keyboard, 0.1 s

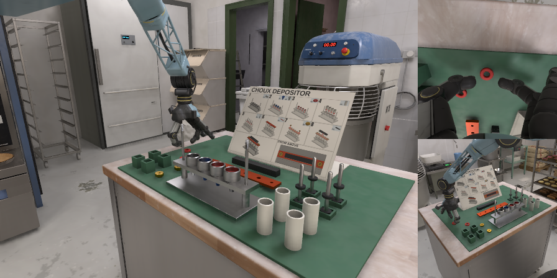R -101 336 1067, 1 100 -1, 72 0 70, 43, tips 0 -34 158, 30 125 157, 0 32 160, -30 125 157. Camera 1277, -1 28 96, 100 2 0

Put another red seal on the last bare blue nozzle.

> f1
